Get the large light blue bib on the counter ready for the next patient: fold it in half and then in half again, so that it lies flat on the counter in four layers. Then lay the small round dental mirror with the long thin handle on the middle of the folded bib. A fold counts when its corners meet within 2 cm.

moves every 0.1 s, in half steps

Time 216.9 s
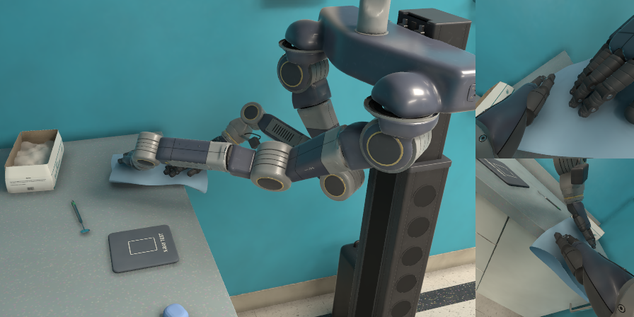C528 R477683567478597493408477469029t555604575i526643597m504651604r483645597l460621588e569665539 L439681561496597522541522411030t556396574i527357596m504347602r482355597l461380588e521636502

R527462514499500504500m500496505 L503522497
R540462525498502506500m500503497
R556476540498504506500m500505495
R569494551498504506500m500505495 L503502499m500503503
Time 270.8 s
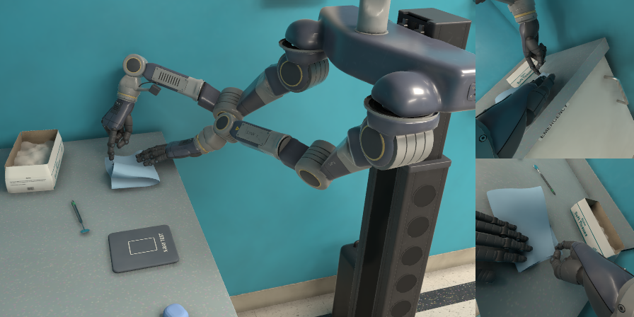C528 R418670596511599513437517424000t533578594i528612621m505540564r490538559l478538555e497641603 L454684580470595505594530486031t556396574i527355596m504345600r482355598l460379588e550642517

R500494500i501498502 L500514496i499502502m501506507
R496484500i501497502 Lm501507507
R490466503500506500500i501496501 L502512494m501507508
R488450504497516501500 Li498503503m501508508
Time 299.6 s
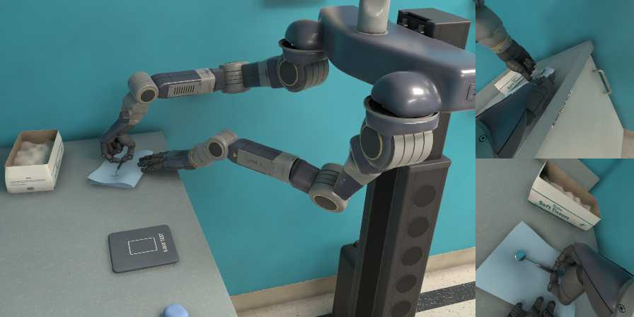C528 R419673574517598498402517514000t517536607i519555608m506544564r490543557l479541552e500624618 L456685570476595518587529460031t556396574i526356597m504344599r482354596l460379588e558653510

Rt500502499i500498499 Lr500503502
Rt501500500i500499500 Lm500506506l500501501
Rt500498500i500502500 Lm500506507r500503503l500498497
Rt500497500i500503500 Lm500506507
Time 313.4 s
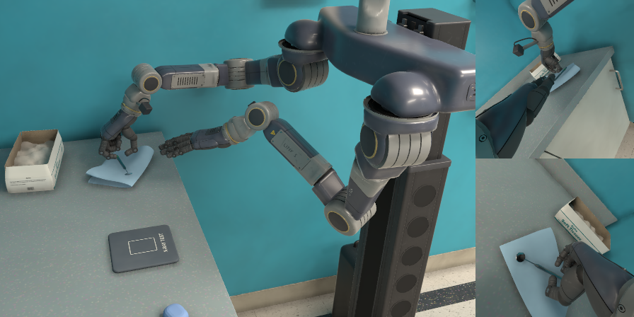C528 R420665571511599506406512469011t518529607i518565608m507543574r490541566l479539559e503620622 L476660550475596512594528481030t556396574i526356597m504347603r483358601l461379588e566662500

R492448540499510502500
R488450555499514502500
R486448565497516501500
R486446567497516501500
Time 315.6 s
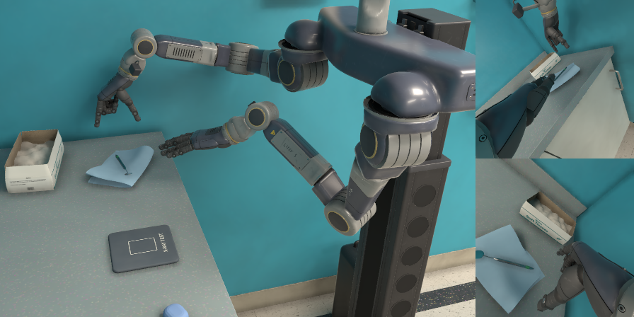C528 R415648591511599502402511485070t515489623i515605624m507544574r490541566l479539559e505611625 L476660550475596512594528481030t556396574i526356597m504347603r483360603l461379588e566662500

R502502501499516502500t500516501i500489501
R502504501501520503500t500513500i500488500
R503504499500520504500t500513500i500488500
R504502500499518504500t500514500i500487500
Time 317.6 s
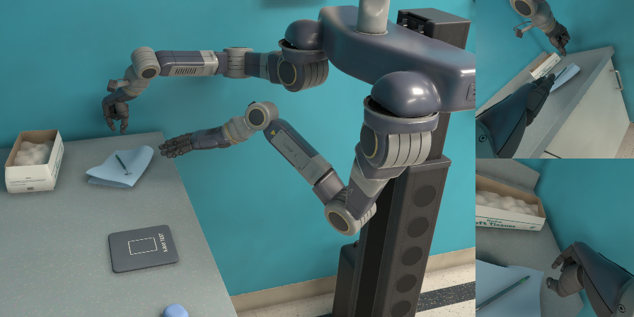C528 R414655593501600499416501554010t515529624i515565625m506544574r490540566l478539559e501614623 L476660550475596512594528481030t556396574i526356597m504347603r483360603l461380588e566662499

R503518499502520501500 Lr499495494
R503524499502518501500
R503528499502518501500
R503528499500518500500
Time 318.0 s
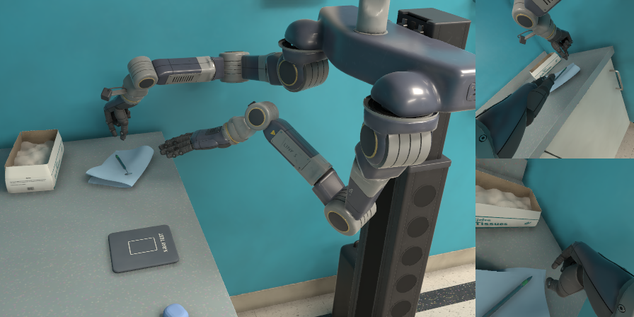C528 R414660593500600500425500566010t515529624i515565625m506544574r490540566l478539559e499617620 L476660550475596512594528481030t556396574i526356597m504347603r482358601l461380588e566662499

R503524499500514500500e491510490 Lr500501500
R503520499500512500500e492504493 Lr500497496
R503514499500510500500
R503508499
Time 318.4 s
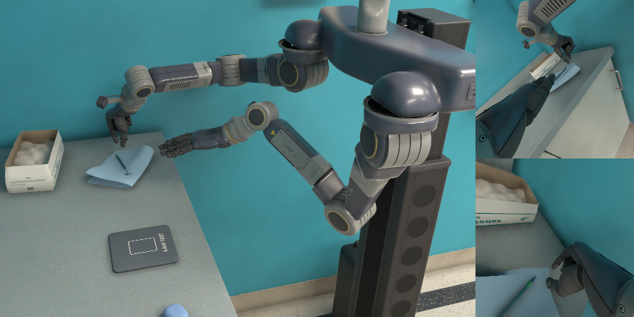C528 R414665593500600500432500573010t515529624i515565625m506544574r490540566l478539559e497618619 L476660550475596512594528481030t556396574i526356597m504347603r483359602l461380588e566662500

hold
hold
R502512501498500499500 Lr500501500
R501526503495500496500 Lr500497496
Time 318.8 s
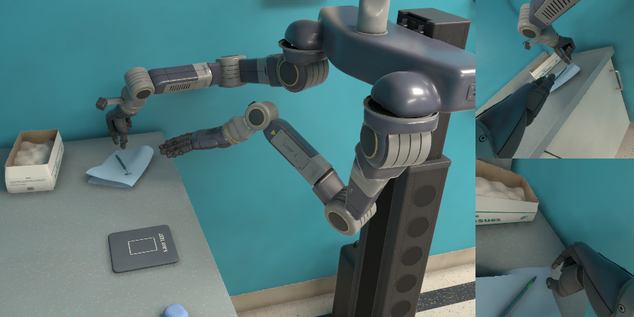C528 R414667593501600499432501574010t515529624i515565625m506544574r490540566l478539559e498619618 L476660550474596512594528481030t556396574i526356597m504347603r483359602l461379588e566662500

R501528503495500496500
R500520500
R503510499
hold
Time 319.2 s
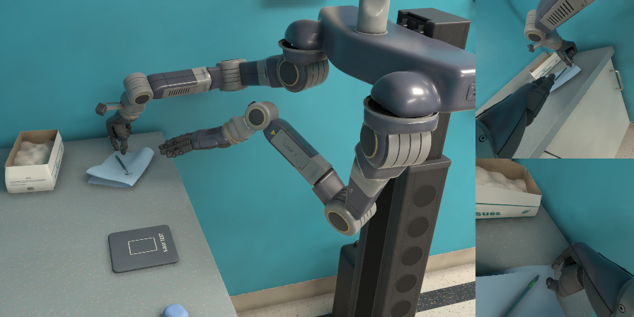C528 R414671594503600497432504573010t515529624i515565625m506544574r490540566l478539559e498622618 L476660550474596512594528481030t556396574i526356597m504347603r483358601l461379588e566662500

hold
Lr500501500
Rt500503501i500496500 Lr499497496
R502502501t501511498i502488497m500500499r500500499l501500499
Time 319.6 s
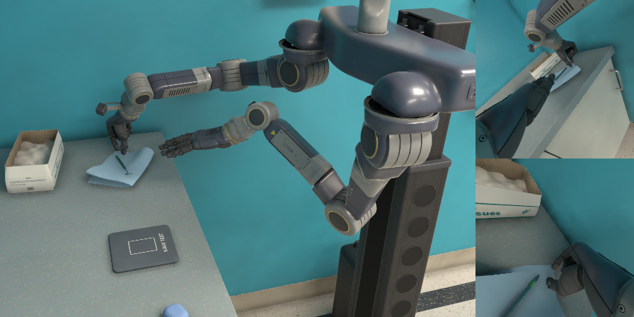C528 R414671593502600497432504573008t515530625i515563626m506544574r490540566l478539559e498622618 L476660550474596512594528481030t556396574i526356597m504347603r483359603l460379588e566662500

R499502502t503524492i504477491m500500497r500500497l501500497
R499504504t503529488i505473488 Ll500501501
R499500504t502516493i503487494m500500497r500500497 Lr500497496l500498497
Rt500495502i499507503m500500502r500500502l500500502
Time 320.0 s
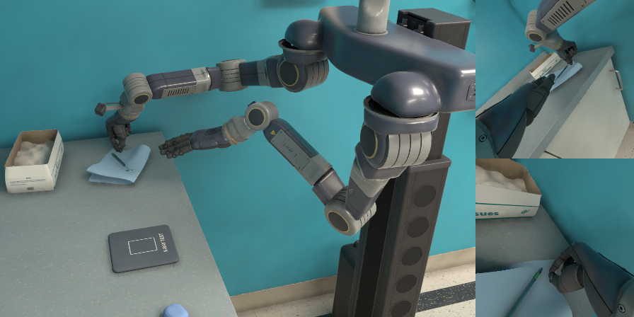C528 R413671594503600497432504574000t516542621i520551622m506544571r490540563l479539557e498622618 L476660550475596512594528481030t556396574i526356597m504347603r482358601l461380589e566662500

Rt499490503i498510503m500500503r500500502l500500502
R503500499500500500500t499489503i497510503
Rt499489503i497508502r500500501l500500501
Ri497507502
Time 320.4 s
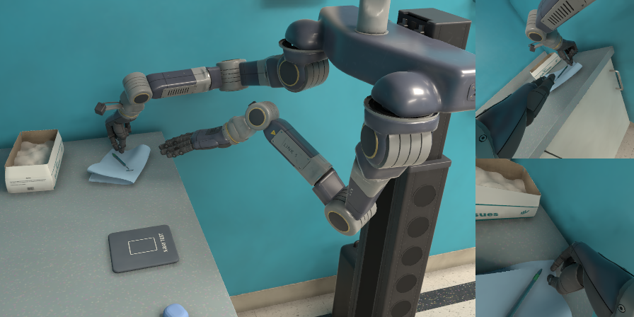C528 R413671595503600497432504574002t515534624i516558624m506544574r490540565l479539559e498622618 L476660550474596513594528481030t556396574i526356597m504347603r483358601l461379588e566662500

Rt500492502i497507502
Rt500493502i498506502
Rt500493502i498506502 Ll499498497
Ri498506501
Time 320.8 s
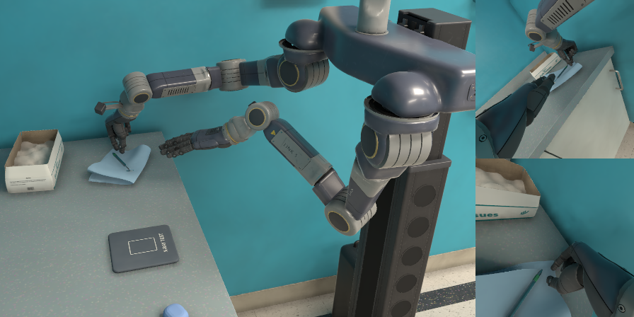C528 R413671595502600497432504574005t515532625i515561626m506544574r490540566l479539559e498621618 L476660550474596512594528481030t556396574i526356597m504347603r483358601l461379588e566662500

hold
hold
hold
R503496497
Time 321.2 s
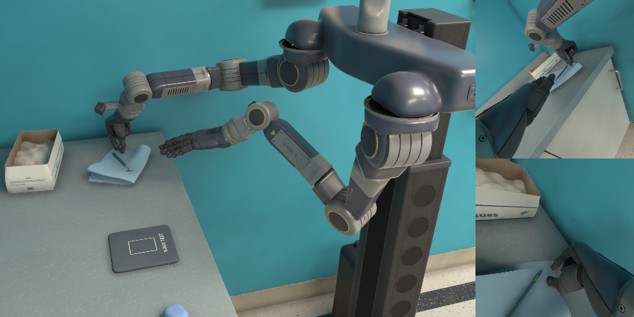C528 R413671595503600497432504574006t515532625i515562626m506544574r490540566l479539559e498621618 L476660550474596512594528481030t556396574i526356597m504347603r483358601l461380588e566662500

R503486497t501495500
R503482499i499501500
Rt500504499i500497499
Rt500505499i501496499
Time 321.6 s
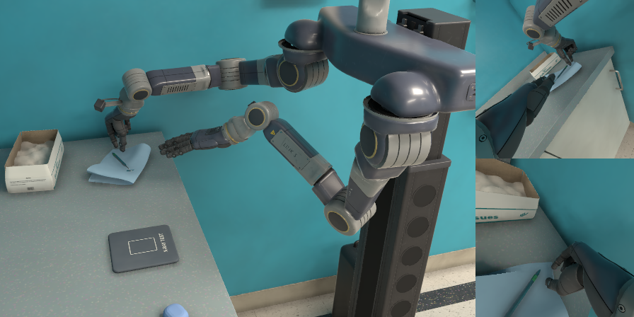C528 R413669594503600497432504574009t515529625i515563626m506544574r490540566l479539559e498621618 L476660550474596512594528481030t556396574i526356597m504347603r483358601l461380588e566662500

hold
R503490499
R500468500 L501500498
R500458500 L499500497e491502497
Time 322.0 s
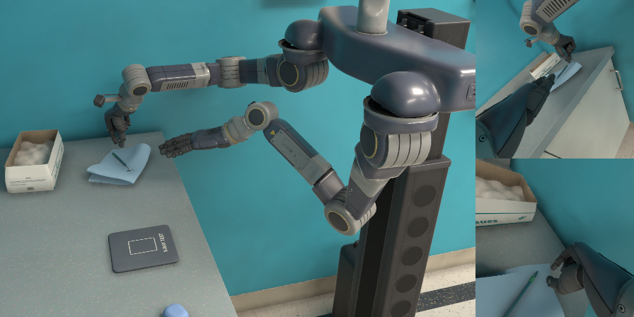C528 R413664595503600497432504574006t515532624i516561625m506544574r490540566l479539559e497619618 L476660550475596512594528481030t556396574i526356597m504347603r483358601l461380588e566662500

R501474498 Le491502497
hold
hold
hold
hold
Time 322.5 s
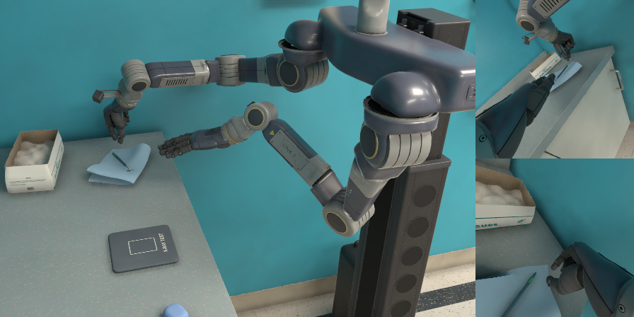C528 R413663595503600497432504574006t515532624i516561625m506544574r490540566l479539559e497618618 L476660550475596512594527481030t556396574i526356597m504347603r483358601l460379588e565663499

R498514506495500496500t499497500i499503500
R493528508490500492500
R491530507490500492500
R493526506494500493500t500499500
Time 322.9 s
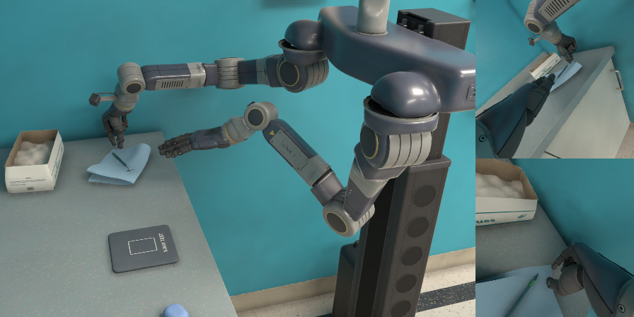C528 R411668596508599491433512573009t515529624i515564625m506544574r490540566l479539559e496620617 L476660550475596512594528481030t556396574i526356597m504347603r483358601l460379588e565663499

R497522501497500497500
R501520498
R503510499
hold
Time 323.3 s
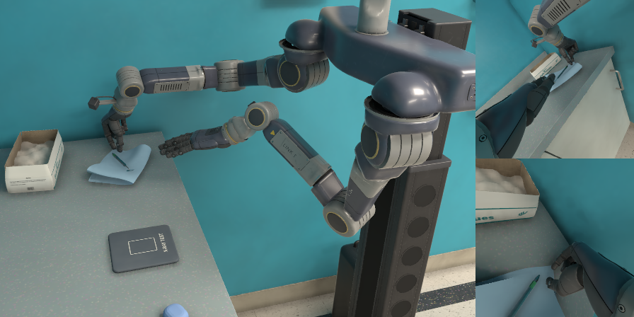C528 R411671596509599490433513573009t515529624i515562625m506544574r490540566l479539559e496622616 L476660549474596513594528481030t556396574i526356597m504347603r483358601l460379588e565663499

L500500500
Ri499503501 Ll500501501
Ri499504501 Ll500498497
Ri499505501
R505508498502500501500e501496503
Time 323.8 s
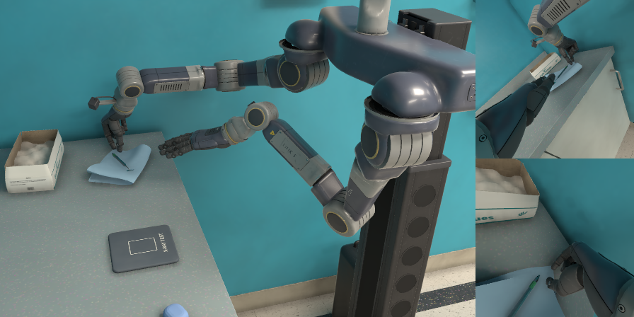C528 R411671597509599490433513573009t515529624i515562625m506544574r490540566l479539559e496622616 L476660550474596512594528481030t556396574i526356597m504347603r483358601l461380589e565663499

R506508496505500504500i499506501
R506508496505500504500
R503508497
Ri499506502
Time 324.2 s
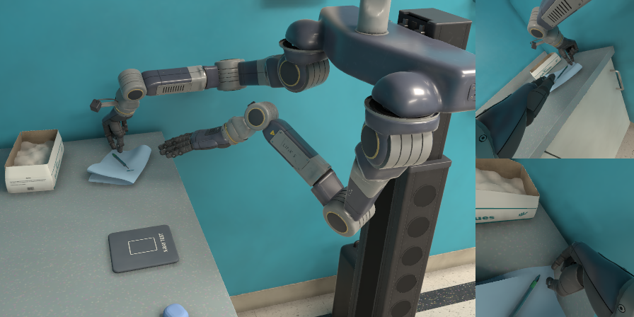C528 R411671596506600494433509573009t515529624i515562625m506544574r490540566l479539559e496621617 L476660549474596512594528481030t556396574i526356597m504347603r483358601l461379588e565663499

Ri499507502
hold
R503508499t501505499i500498500 Lr500501500
R499508502t502517495i502486495m500500498r500501498l500500498 Lr500497496
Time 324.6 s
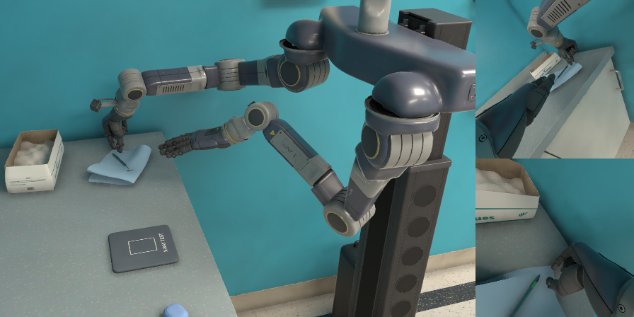C528 R411671596506600494433508573008t515530624i515562625m506544574r490540566l479539559e496621617 L476660549474596512594528481030t556396574i526356597m504347603r483359602l461379588e565663499

Rt503527490i504476490m500500497r500500497
R502506501t502524490i504478490m500500497l501500497
Rt502514494i503487494m500500497r500500497
Rt502512496i502490496m500500497r500500497l501501498
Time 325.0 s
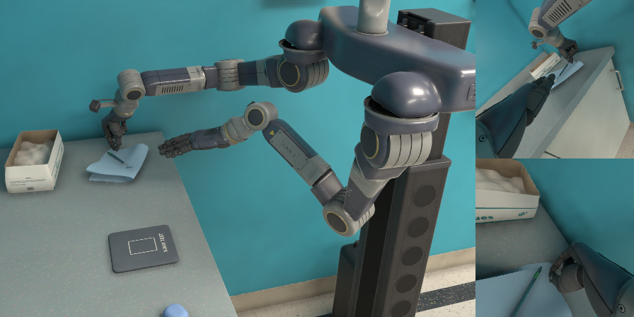C528 R410672597506600493433509573000t516543621i520551622m506544571r490540562l479539556e496621616 L476660549474596513594528481030t556396574i526356597m504347603r483358601l461379588e565663499

R503502499t501509497i499491497m500500497r500500497l501501498
Rt500506498i495495498m500500497r500500497l500500498
Rt502503500i498497500m500500497l500500498
Rt503501500i499499500m500500497r500501497l500500498
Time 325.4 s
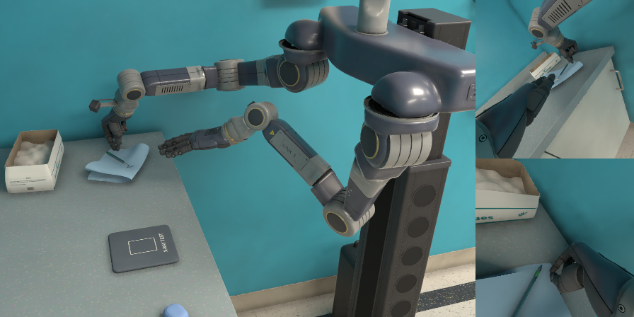C528 R410672597506600493433509573000t513542621i517552623m506544567r490540559l479540554e496621616 L476660550474596512594528481030t556396574i526356597m504347603r483358601l461379588e565663499

Rt503499501i500501501m500500497l500501498 Ll500501501
Rm500501498 Ll499498497
R503502499t502498501i499503501m500501500r499502500l500501500
R503498499t502498501i499504501m500500502r499501502l500500502
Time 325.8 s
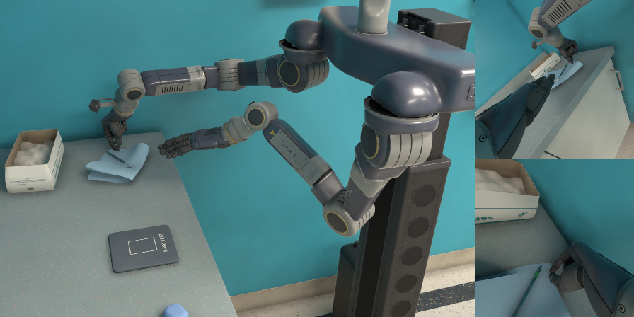C528 R410671597506600493433509573000t513541622i517552623m506545564r490541557l479541552e496621616 L476660550474596512594528481030t556396574i526356597m504347603r483358601l461380589e565663499

R503494499t502497501m500499503r500500503l500499503
Rt502497501i499504501m500499504r500499504
Rm500499504l501499503
R504496500t500498501r500500503
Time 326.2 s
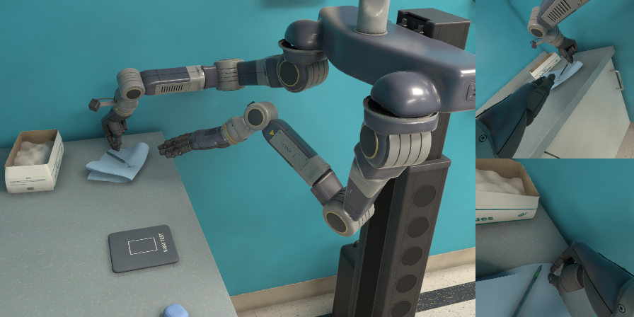C528 R410671597506600493433509573000t515538623i516555624m507544569r490541561l478540555e496621616 L476660550475596512594528481030t556396574i526356597m504347603r483358601l460379588e565663499

Ri500502501m500500502r500500502l501500502
Rm500500502r500500502
Rt500499501i500502501l500500501
R501496498t500496501i499504501m500500502r500499502l500500501 Lr500501500
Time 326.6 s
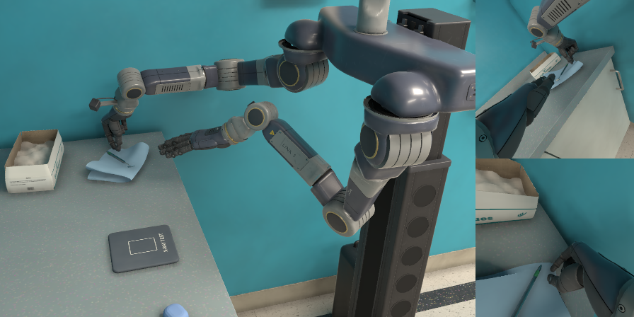C528 R410671597506600493433509573000t515536624i516557625m507543572r490541564l479540557e496621617 L476660550474596512594528481030t556396574i526356597m504347603r483358601l460379588e565663499

Rt500493500i499507500m500500502r500500502l500500502 Lr499497496
R503494499t500492500i499507500m500500502r500500502
R503488499i499505500r500500501
R503478499l500499501
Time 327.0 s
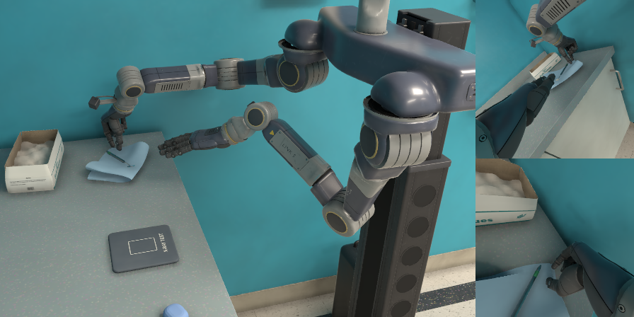C528 R410669597506600493433509573010t515529624i515564625m507543574r490541566l479540559e496620617 L476660550475596512594528481030t556396574i526356597m504347603r482358601l460379588e565663499

R503468497 Lr500497496l500501501
R503460499i500501500 Ll500498497
R503464499
R503480499
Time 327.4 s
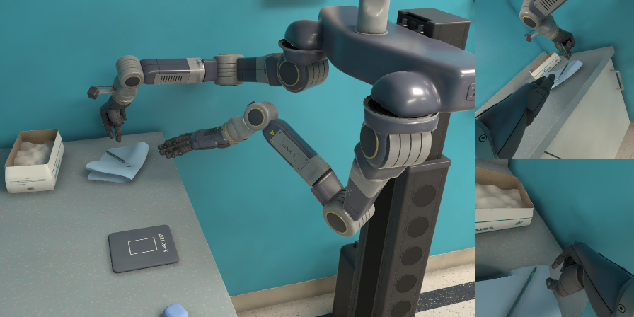C528 R410662597506600493433509573011t515528624i515565625m507543574r490540566l478539560e495617617 L476660550474596512594528481030t556396574i526356597m504347603r483358601l461380589e565663499

hold
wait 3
Ri499502500
Rt500492502i499511502
Rt500478502i499525502
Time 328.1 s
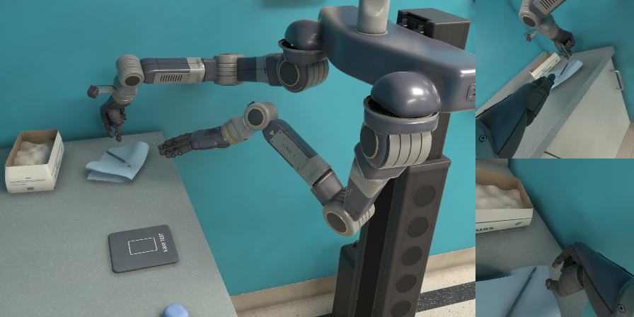C528 R410662597506600493433509573019t515524626i514572627m507543574r490540566l478539560e495617617 L476660550475596512594528481030t556396574i526356597m504347603r483358601l461379588e565663499

Rt500467499i499533499
Rt500468497i501528496
hold
Ri501507498
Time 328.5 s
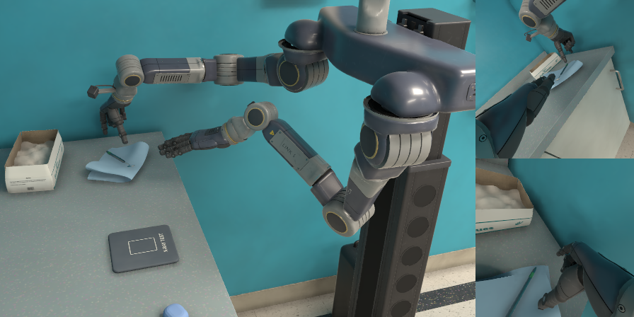C528 R410662597506600493433509573070t515489623i515604624m507543574r490540566l478539560e495617617 L476660550475596512594528481030t556396574i526356597m504347603r483358601l461379588e565663499

hold
hold
R503496497500498500500t500502501i500497501
R505490493501488503500t500514502i500485502
R508484490501476503500t500516501i500483499e514492514
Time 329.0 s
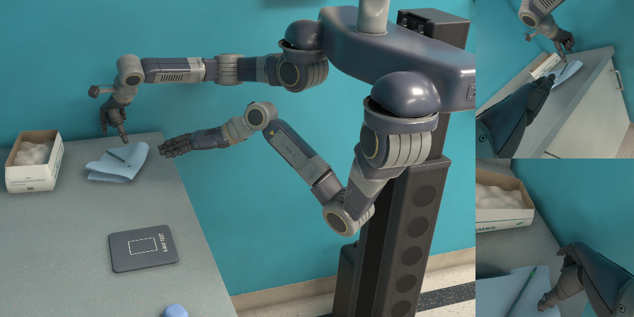C528 R410661596506600494430509571066t514491624i515601625m507543574r490540566l478539560e496617618 L476660550475596512594528481030t556396574i526356597m504347603r483358601l461379588e565663499

R509482486499472502500t501512501i500486496e517488517
R509482486499472502500i500488485e518494515
R509482486499470502500i501489484 Ll500501501
R507484486499470502500t500500497i502490488 Ll499498497
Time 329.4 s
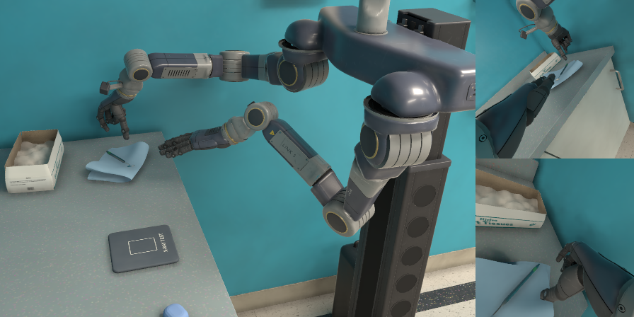C528 R412658594506600495416508553043t516504625i515579612m507543574r490540566l478539560e500616621 L476660550475596512594528481030t556396574i526356597m504347603r483358601l461380588e565663499

R507486486499472502500t500504494i502490496
R507490486499472502500t500509487i502489500
R507492488499472502500t500511483i500495500
R505496487499470502500t500510487i500495500
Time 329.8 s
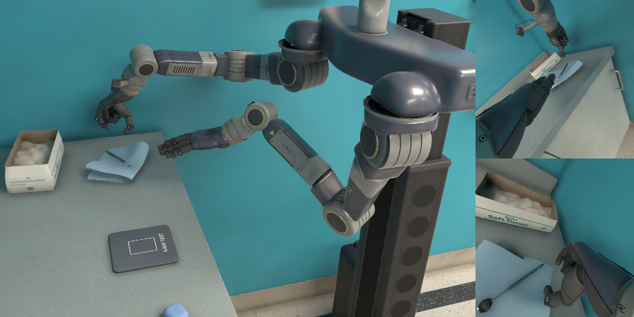C528 R413656591506600496406507534027t516513613i518568608m507543574r490540566l478539560e503616623 L476660550475596512594528481030t556396574i526356597m504347603r483358601l460379588e565663499

R505498487497470501500t501509493
R504500489498472499500t501510498e509500505
R502500488498472499500t501506499i501498499e507498505
R503500486497472501500t500506498i501491496m500500498r500500498l501501498
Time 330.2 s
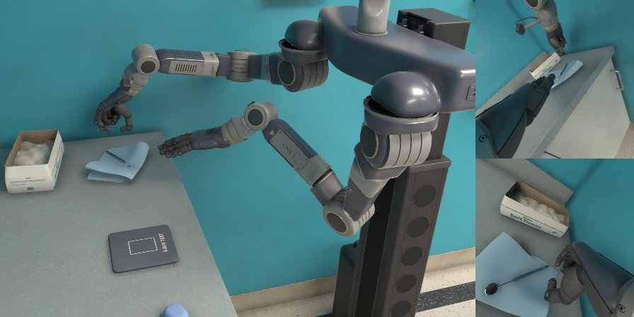C528 R413656588507600496401507512015t517524606i518565608m507543574r490540566l478539560e505617624 L476660550475596512594528481030t556396574i526356597m504347603r483358601l460379588e565663499

R505502487497472501500t501502500i500499500m500500501r500500501l501500500 Ll500498497
R505502487499470502500t501503500i500502501r500500501
R503502486500470500500t500501500i499502501r500500501l500500501
R503502486498472499500t500502500i500502500
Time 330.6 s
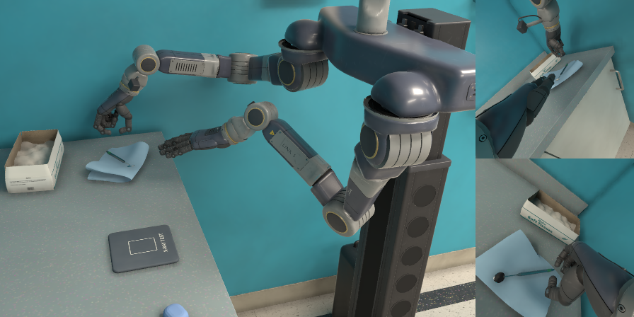C528 R414657586507600497401507489011t518528606i518563607m507543575r490540566l479539560e505619624 L476660550474596512594528481030t556396574i526356597m504347603r483358601l461379588e565663499

R503502486498472499500i500501500
R505500487498472499500
R505500487498472499500e495502496
R505502487498470499500e493500495
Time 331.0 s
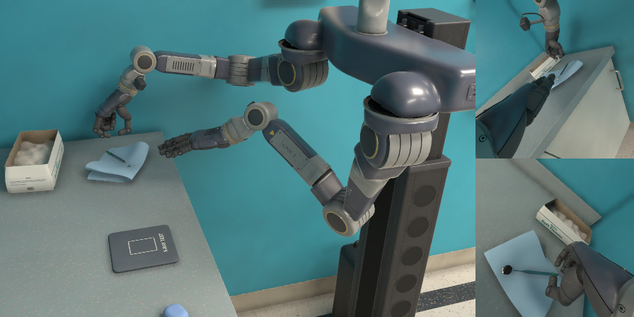C528 R414657583509600497406507468010t517529606i518564607m507543575r490540566l479539560e505620623 L476660550475596512594528481030t556396574i526356597m504347603r483358601l461379588e565663499

R503502486498470499500e493500495
R503506486498472499500
R503516486500474500500
R502528488500476500500
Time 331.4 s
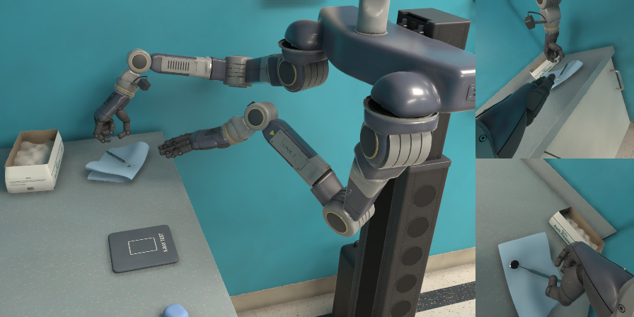C528 R414660580510600498415507448010t517529606i518564607m507543575r490540566l479539560e502621621 L476660550475596512594528481030t556396574i526356597m504347603r483358601l461379588e565663499

R503532492500480500500
R502526494500486500500
R501514496
hold
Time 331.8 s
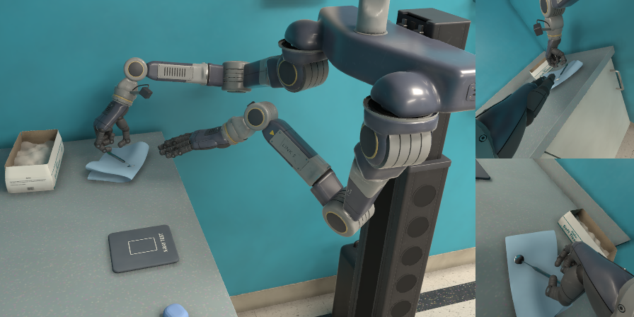C528 R414666579510599499421507439010t517529606i518564607m507543575r490540566l479539560e501624619 L476660550475596512594528481030t556396574i526356597m504347603r483358601l461379588e565663499

hold
hold
R504520500499498504500 Lr500501500
R504540500498496506500 Lr500497496
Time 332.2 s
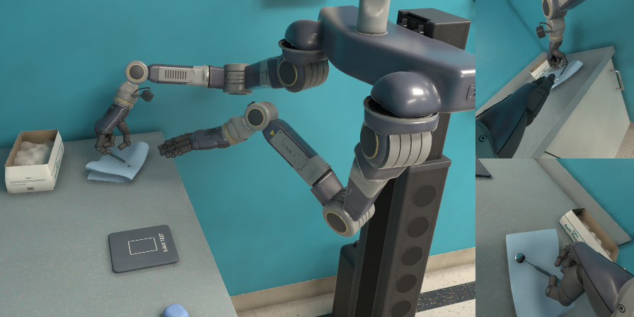C528 R414669579509600498422506438010t517529606i518564607m507543575r490540566l479539560e502625619 L476660550474596512594528481030t556396574i526356597m504347603r483360603l461379588e565663499

R502542501500496506500
R502532501e508514496
R503516499499498502500
hold
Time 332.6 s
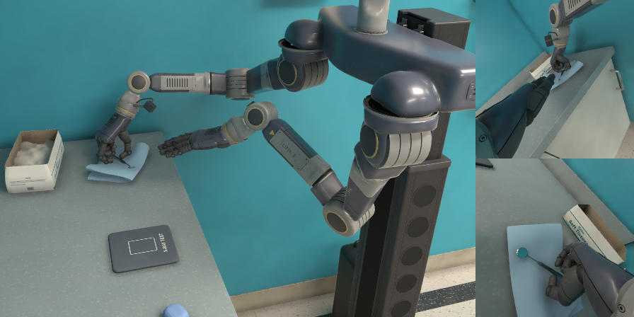C528 R414675580506600498423504436010t517529606i518564607m507543575r490540566l479539560e504629618 L476660550474596512594528481030t556396574i526356597m504347603r483358601l461379588e565663499

Ll500501501
Ll499498497
R503498499t500504500i500496500
hold
Rt500504500i500496500
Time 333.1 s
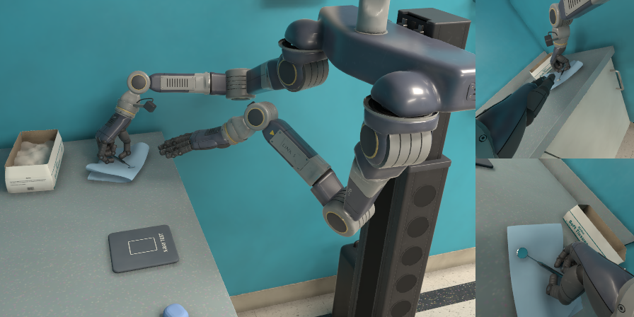C528 R414675580506600498423504436005t517532606i518561607m507543575r490540566l479539560e504629618 L476660550475596512594528481030t556396574i526356597m504347603r483358601l460379588e565663499

Rt500503500i500495500
hold
Rt500502500i501495500 Ll500498497
Rt500502500i501495500
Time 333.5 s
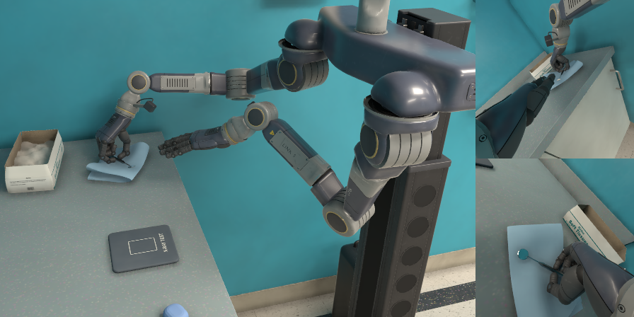C528 R414675580506600498423504436000t517535606i519556608m507543575r490540566l479539560e504629618 L476660550475596512594528481030t556396574i526356597m504347603r483358601l461379588e565663499

Rt500502500i500498500
Rt500501499i500498499m500500499l500500499
Rt501504498i501496498m500500497r500500497l500500497
hold
